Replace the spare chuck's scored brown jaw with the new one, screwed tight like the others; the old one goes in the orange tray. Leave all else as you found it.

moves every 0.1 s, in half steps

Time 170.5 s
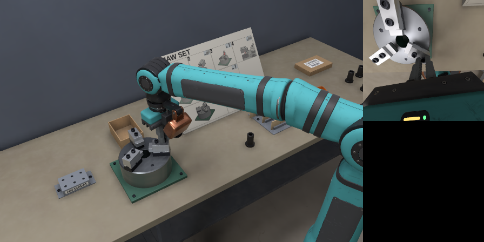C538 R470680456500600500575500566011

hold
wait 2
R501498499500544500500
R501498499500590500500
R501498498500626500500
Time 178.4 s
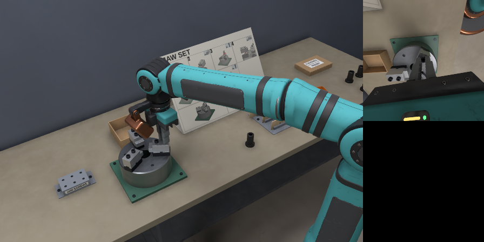C538 R470681456500600499554500416011

R501498498500638500500
R501498498500638500500
R502498499500640500500
R502498498502640500500
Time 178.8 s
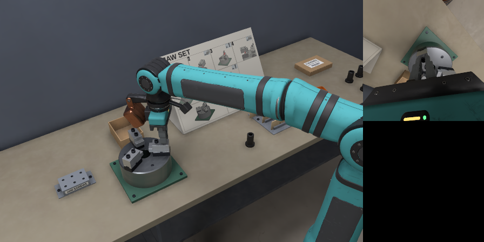C538 R470681456500600499476499403011

R502498498502640500500
R501498497500638500500
R501498497500638500500
R501498499500638500500
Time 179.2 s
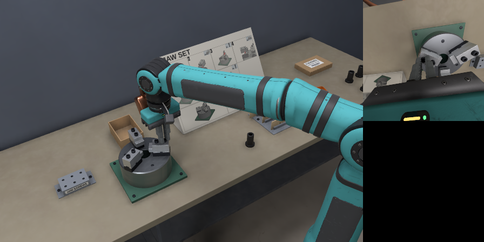C538 R470681456500600500413500451011

R501498498500640500500
R501498498500640500500
R500498498500640500500
R500498498500638500500
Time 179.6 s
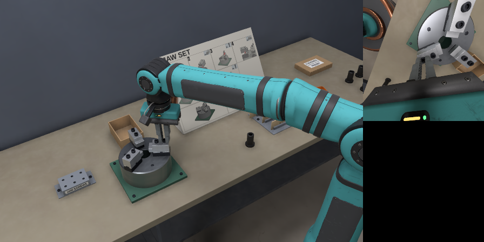C538 R470681456500600500405500530011

R502498498500638500500
R501498497500640500500
R501498497500640500500
R500498497500638500500
